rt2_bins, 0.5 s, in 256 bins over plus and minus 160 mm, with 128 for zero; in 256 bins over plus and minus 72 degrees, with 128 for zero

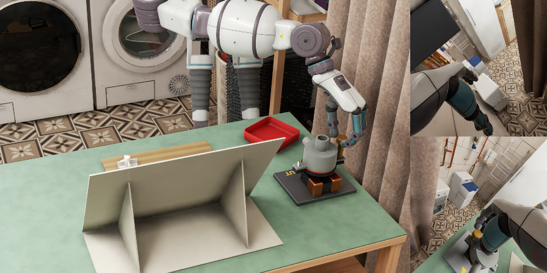R 851 155 144, -1 0 -100, 84 55 0, 24, tips 22 35 153, 33 81 154, 8 79 154. L 572 775 199, 0 0 -100, -100 0 0, 119, tips 21 13 152, 30 -130 154, 6 -130 154. Camera 2231 -368 1035, -84 11 -53, 12 99 2

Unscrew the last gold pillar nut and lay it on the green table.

0 128 128 125 128 128 96 219 127 130 128 128 124 128 129 123 128 128 128 128 128 128 128 0 128 128 128 128 128 128 128 128 128
